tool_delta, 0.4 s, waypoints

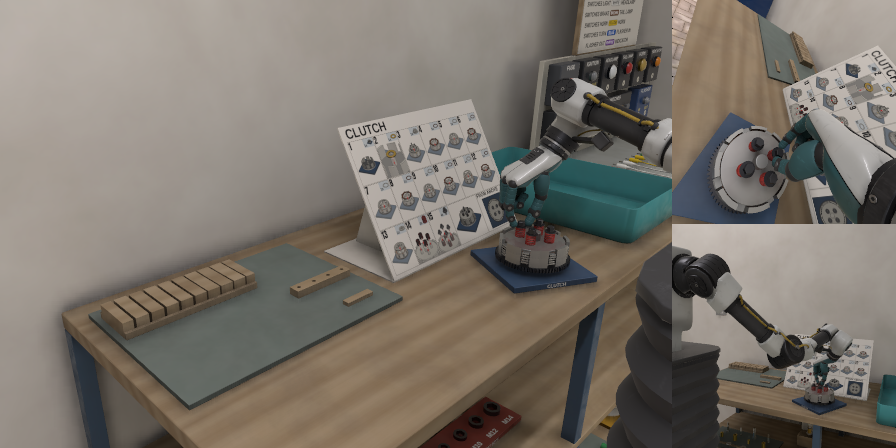R 347 417 1057, 0 100 0, -99 0 -16, 5, tips 16 32 125, 16 61 125, 7 43 74, -10 40 66, -22 39 59. Base. Camera 512, 0 37 93, 100 1 0

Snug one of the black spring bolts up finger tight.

R500501500500500498495t500510498i501491498m500500497r500500497l501501498 B500500500
